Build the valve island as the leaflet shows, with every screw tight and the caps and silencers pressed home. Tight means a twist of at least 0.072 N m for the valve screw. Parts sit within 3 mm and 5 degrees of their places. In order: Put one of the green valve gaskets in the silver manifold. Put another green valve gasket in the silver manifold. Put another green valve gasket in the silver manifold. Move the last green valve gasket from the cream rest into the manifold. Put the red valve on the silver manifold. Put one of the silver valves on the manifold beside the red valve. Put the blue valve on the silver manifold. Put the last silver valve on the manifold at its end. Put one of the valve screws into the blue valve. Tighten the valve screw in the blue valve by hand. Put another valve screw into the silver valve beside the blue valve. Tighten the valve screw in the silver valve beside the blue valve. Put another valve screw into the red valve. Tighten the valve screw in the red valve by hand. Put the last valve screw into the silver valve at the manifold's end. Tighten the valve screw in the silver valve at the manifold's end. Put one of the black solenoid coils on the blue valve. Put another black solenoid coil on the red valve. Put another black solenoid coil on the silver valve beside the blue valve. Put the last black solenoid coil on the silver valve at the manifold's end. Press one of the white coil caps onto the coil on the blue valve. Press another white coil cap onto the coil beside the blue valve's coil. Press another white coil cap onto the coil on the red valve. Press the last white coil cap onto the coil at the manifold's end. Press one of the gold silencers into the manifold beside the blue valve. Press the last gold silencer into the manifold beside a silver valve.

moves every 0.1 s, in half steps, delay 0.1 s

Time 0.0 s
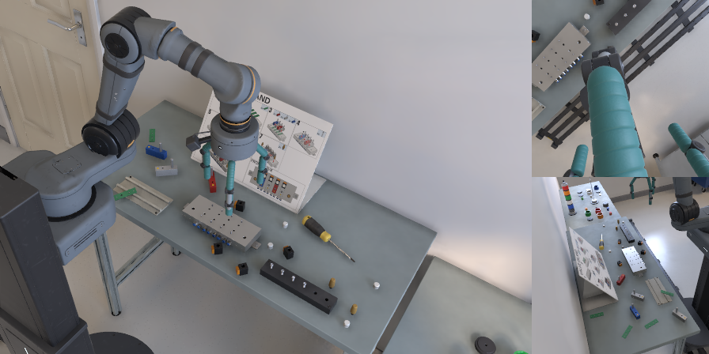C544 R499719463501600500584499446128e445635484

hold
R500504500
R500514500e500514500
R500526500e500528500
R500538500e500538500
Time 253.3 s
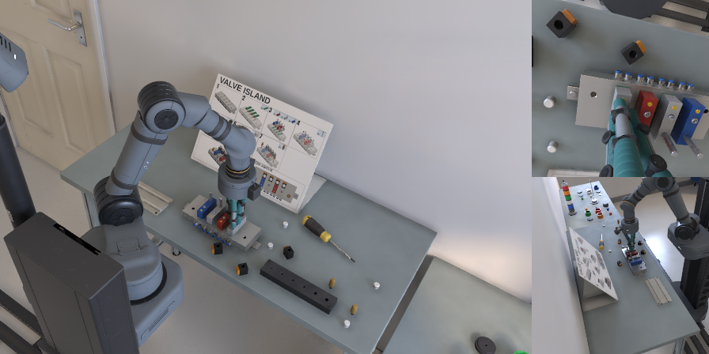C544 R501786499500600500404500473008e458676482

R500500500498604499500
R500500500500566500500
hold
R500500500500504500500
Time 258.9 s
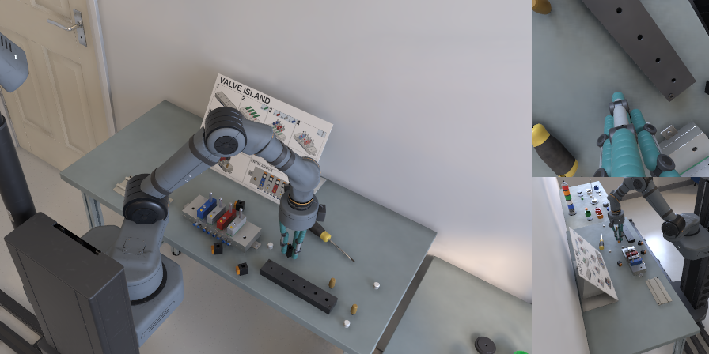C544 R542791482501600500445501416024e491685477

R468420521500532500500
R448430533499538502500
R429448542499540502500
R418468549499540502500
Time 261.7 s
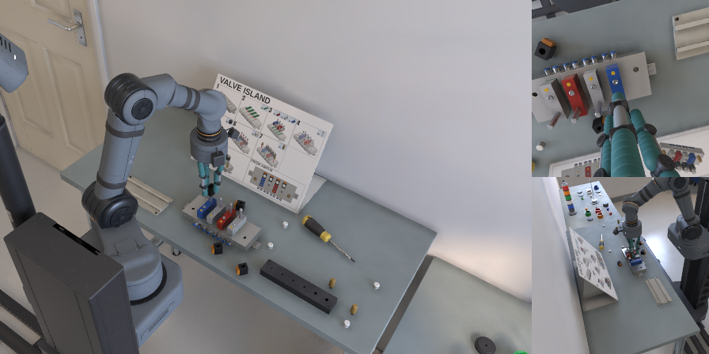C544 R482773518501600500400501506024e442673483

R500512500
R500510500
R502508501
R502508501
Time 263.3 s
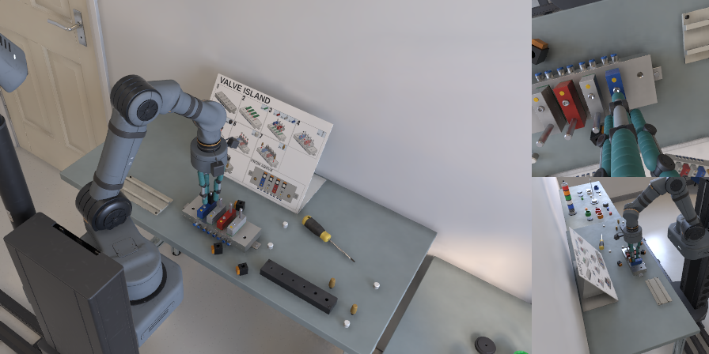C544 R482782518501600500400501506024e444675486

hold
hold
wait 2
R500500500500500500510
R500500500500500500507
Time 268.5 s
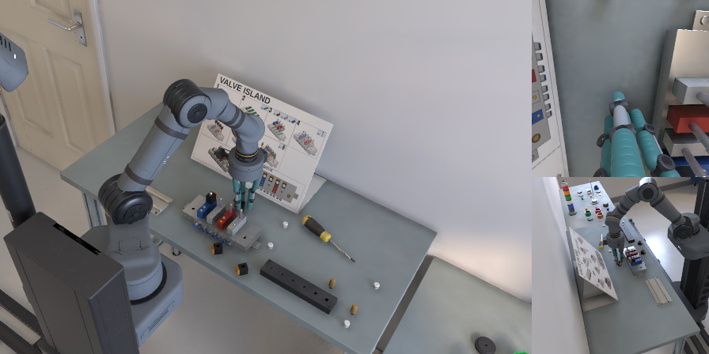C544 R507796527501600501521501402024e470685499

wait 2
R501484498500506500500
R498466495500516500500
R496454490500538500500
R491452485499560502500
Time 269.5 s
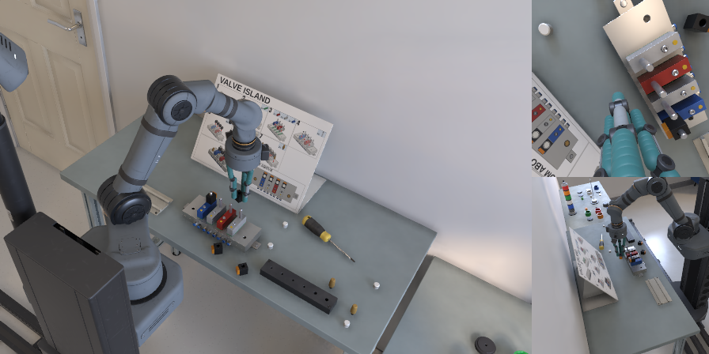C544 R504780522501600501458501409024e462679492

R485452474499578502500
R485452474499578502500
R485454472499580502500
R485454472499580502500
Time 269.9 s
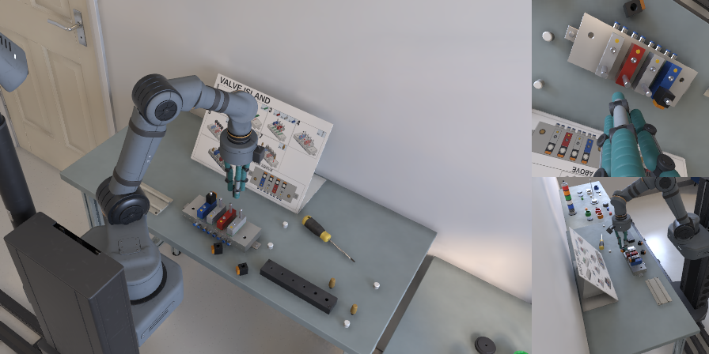C544 R501770516501600501414501448024e455674486

R482454469497578501500
R480464470497572501500
R486504477498546499500
R494542489500520500500
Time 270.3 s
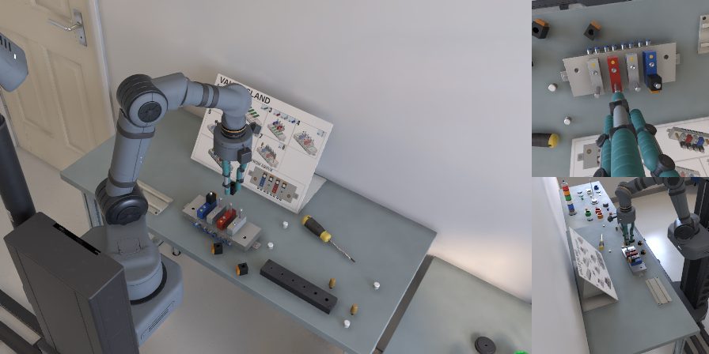C544 R497762510501600501400501501024e448672481

R499548497
R500532500
R499514497
hold
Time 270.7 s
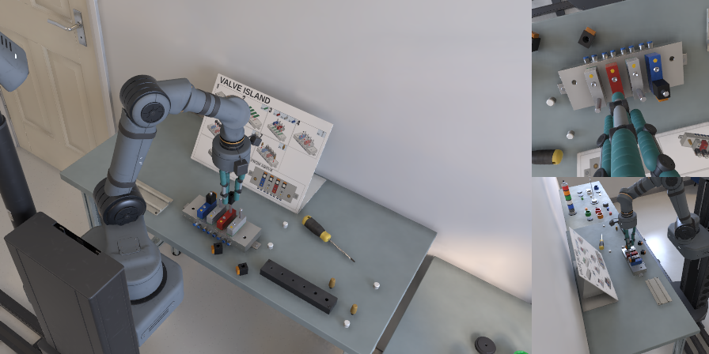C544 R497770509500600501400500505024e450672482

hold
hold
hold
R501504503498502499500
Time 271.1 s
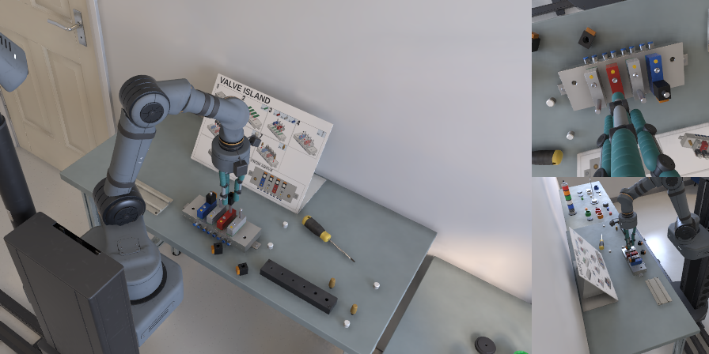C544 R497770508501600501400501505024e449672481

R503508503498504499500
R501510503
R500508500
R500508500
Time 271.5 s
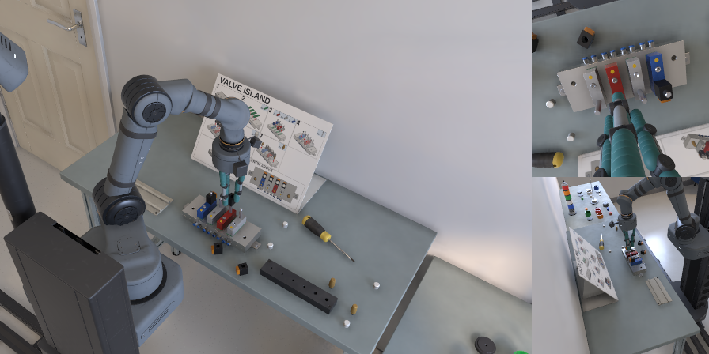C544 R497772509501600500400501507024e450673482

R500510500
R499512502
R501510503
R502510501
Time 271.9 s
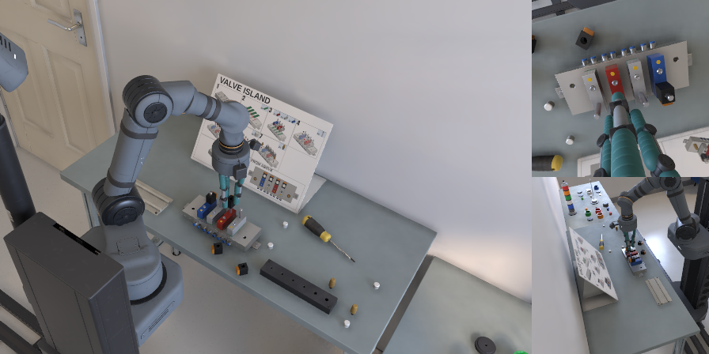C544 R497774509501600500400501507024e451673483

R502510501
R502510501
R499510502
R499510502
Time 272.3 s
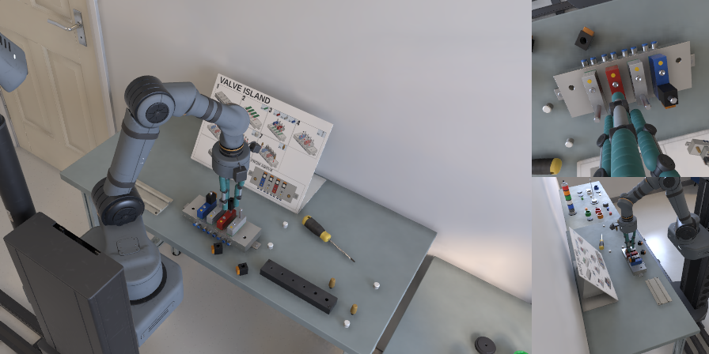C544 R497777509501600500400501507024e452674483

R502510501
R502510501
R502510501
R499510502
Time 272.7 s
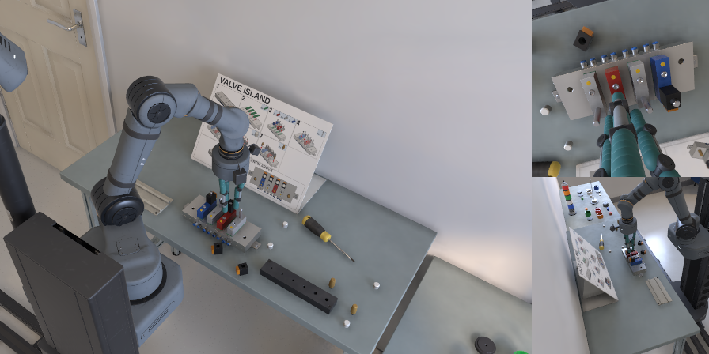C544 R497779509501600500400501507024e453674484

R499510502
R502512501
R502510501
R502506501
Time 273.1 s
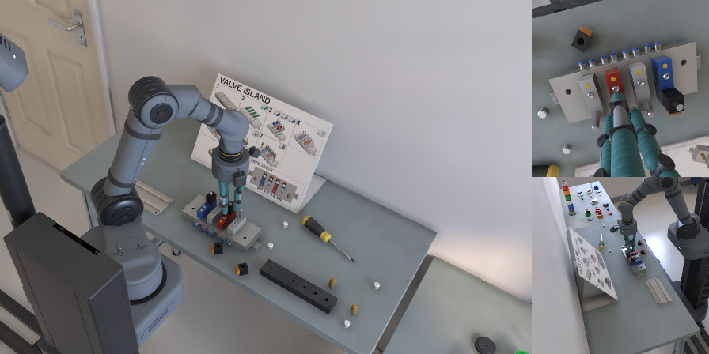C544 R497781509501600500400501507024e454675484

hold
hold
R500500500
hold
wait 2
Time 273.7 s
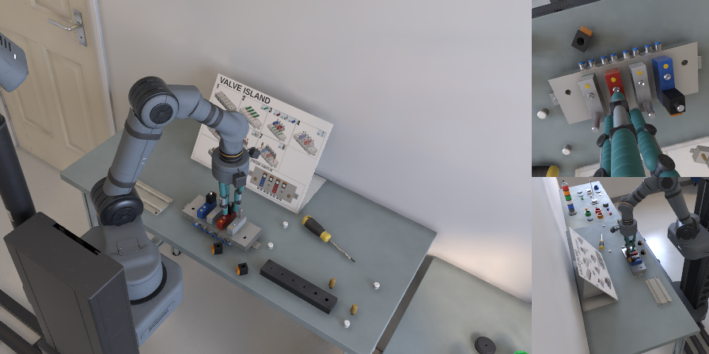C544 R497781509501600500400501507024e454675484

hold
hold
R499500502500500500510
R499500502500500500507
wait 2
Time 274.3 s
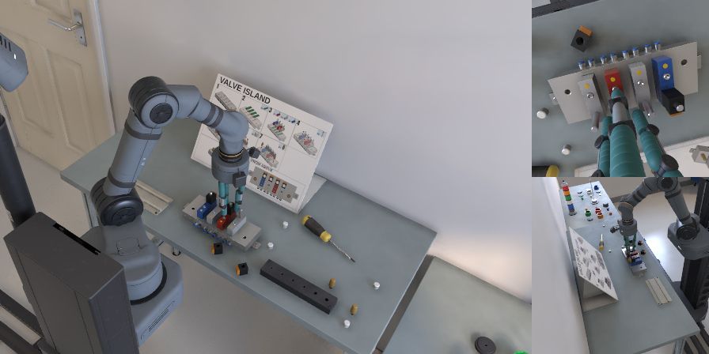C544 R497781509501600500400501507031e454675484

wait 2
R500484500
R502466496500502500500
R506450481500508500500
R509450461499514502507
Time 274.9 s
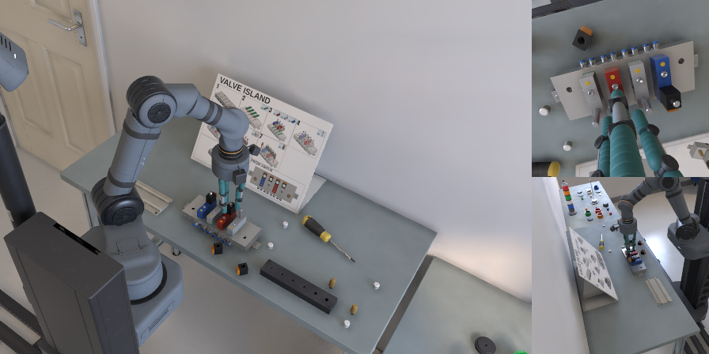C544 R497778509501600500400501507031e452674483

R516478435499526502500
R522512414500538500500
R521532405500542500500
R521536405499540502500
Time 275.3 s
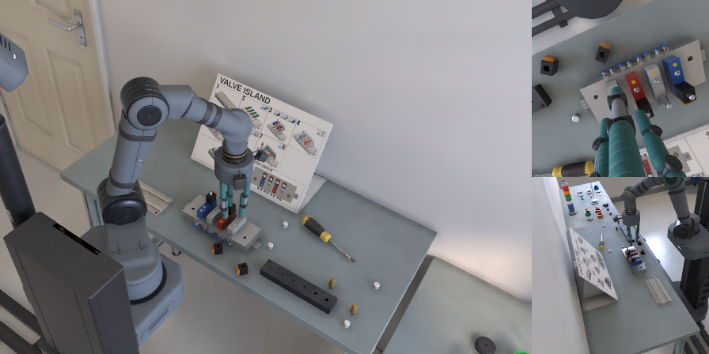C544 R501774493501600501405501530038e451672477

R520538407499540502500
R521540411498540499500
R516542429498534499500
R510542448498526499500
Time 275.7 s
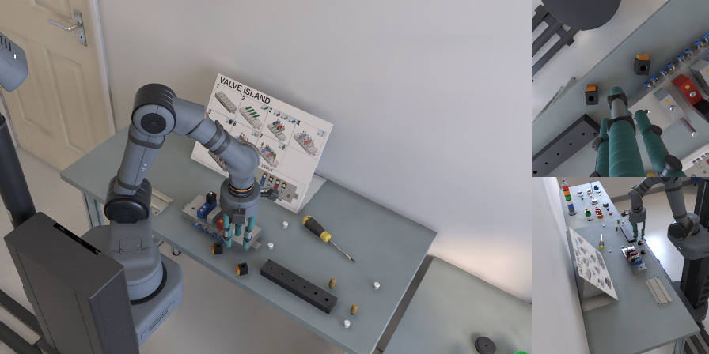C544 R505781475500600501416500554038e457672473

R506538470498516499500
R503526486498508499500
R500514496
hold
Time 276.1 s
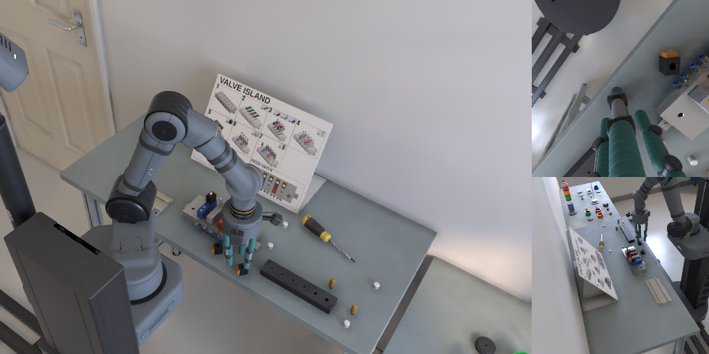C544 R506789468500600501424500565038e464674470

hold
hold
R502510496
R502520494500502500500
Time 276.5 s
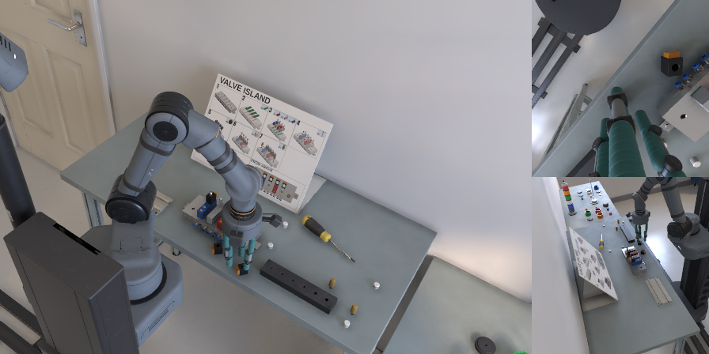C544 R506790468501600500424500565038e465675470

R502522494
R502516496
R500508500
hold
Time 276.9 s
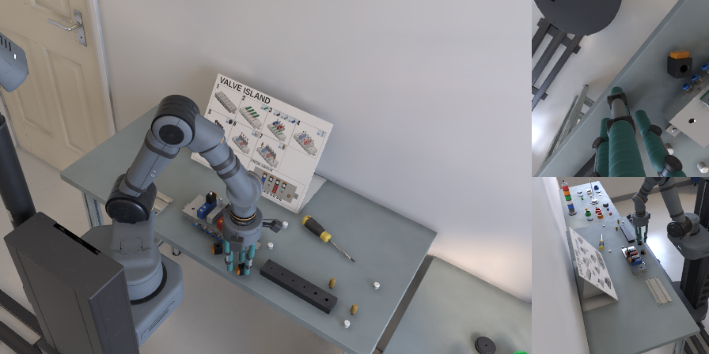C544 R507794467500600500425500566038e468676470

hold
R500500500498500499481
hold
hold
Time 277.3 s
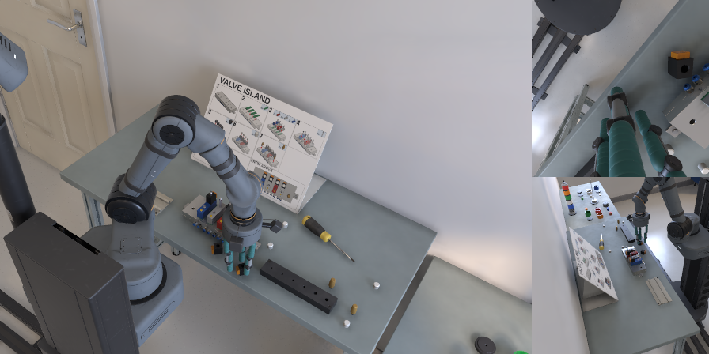C544 R507794467501600500425501566038e468676470

hold
hold
hold
hold
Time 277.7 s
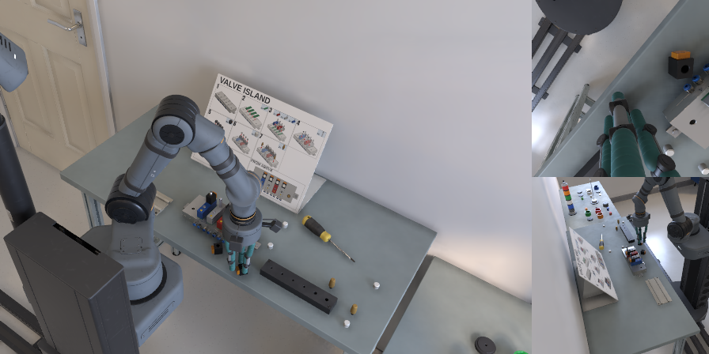C544 R507794467501600499425501566024e468676470

R500500500500500500493
hold
hold
R500500500500500500504
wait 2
R499484502500494500500
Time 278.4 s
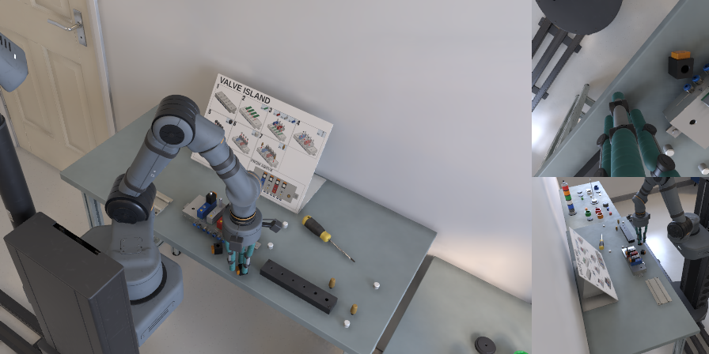C544 R507794467501600499425501566024e468676470

R498466504500486500500
R499458508500464500500
R496458516502442501500
R495462522501428503500
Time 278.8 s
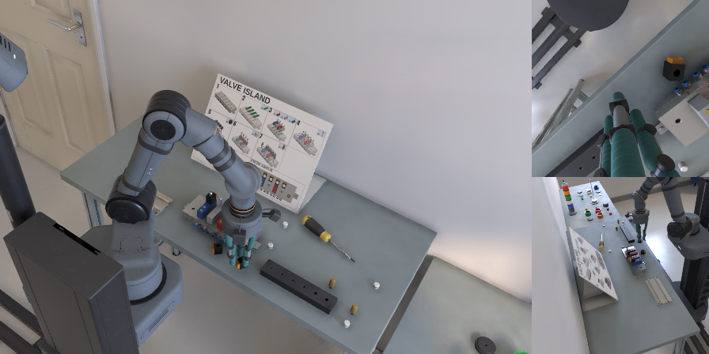C544 R506787468501600500413501549024e463674471

R494468526499422502500
R492472531500422500500
R491474533500422500500
R488478534502422501500
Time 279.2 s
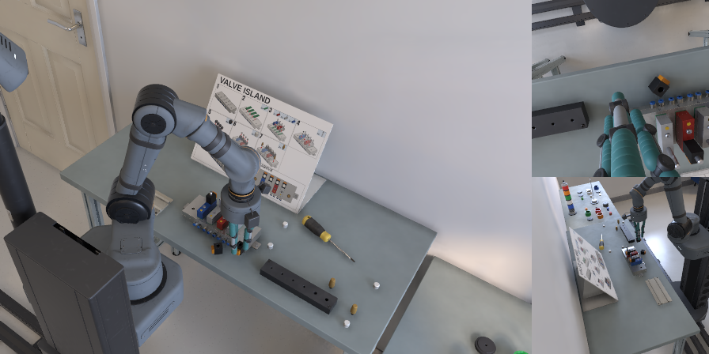C544 R505780474501600499400501494024e457672473

R489482537502420501500
R489484537500422500500
R489484537500422500500
R491484539502422501500
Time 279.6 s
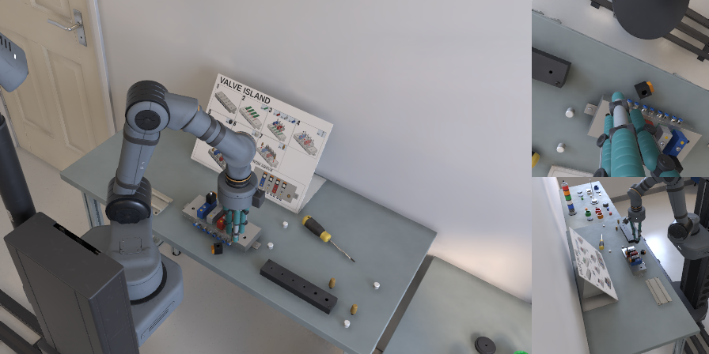C544 R502775483501600499426501433024e452671475

R489484539501422503500
R489484537499422502500
R489486537500420500500
R489486539502420501500
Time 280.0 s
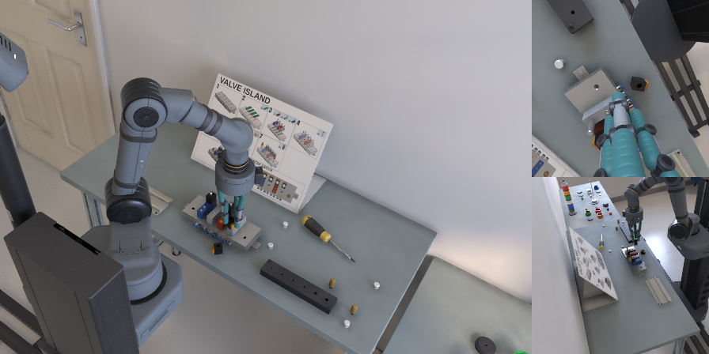C544 R500772490501600499469499405024e450671476

R491484539502422501500
R491484537502422501500
R489484537500422500500
R489484537500422500500e492506510
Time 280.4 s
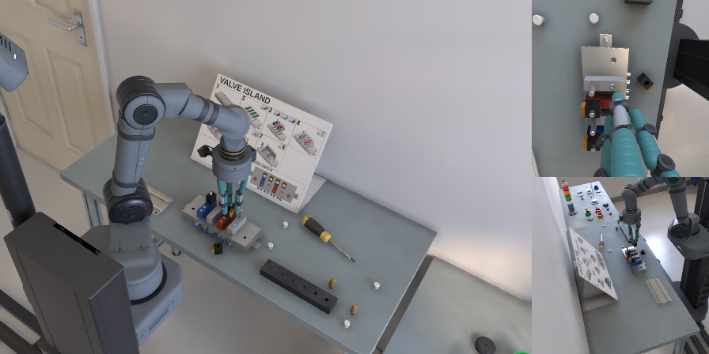C544 R498769499501600500529500404024e448670477

R489486539499422502500
R487486538500422500500
R491486539502422501500
R491488539502422501500
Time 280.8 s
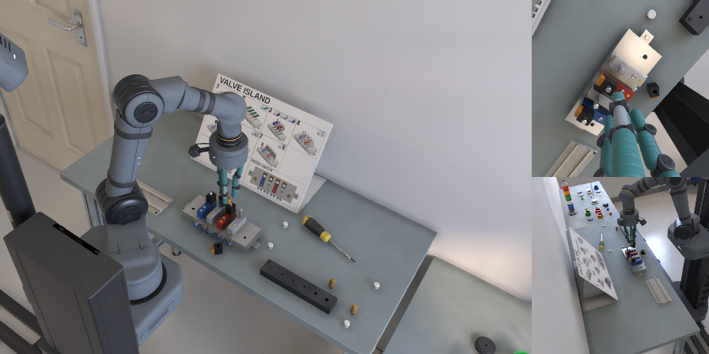C544 R495766507501600500577499437024e447671480

R489492539500424500500
R489500539500434500500
R490510535501448503500
R495520522501468503500
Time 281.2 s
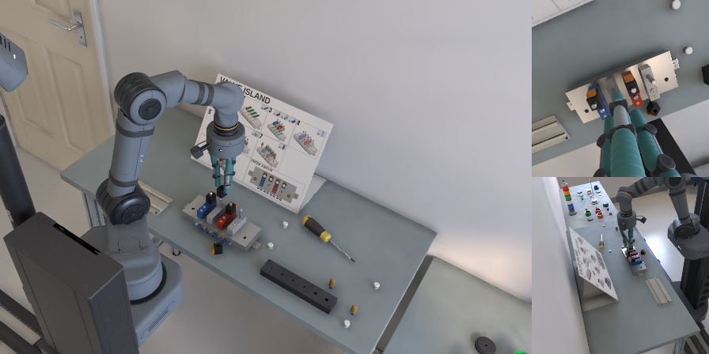C544 R492765516501600500599499485024e447671482

R498522510500486500500
R497514503
hold
hold
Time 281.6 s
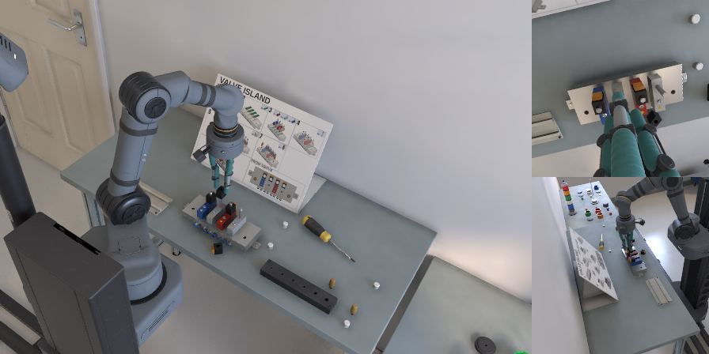C544 R492769518500600500600500495024e449672485

hold
R501500498
R499502497502502501500
R500506496
R500510496500502500500
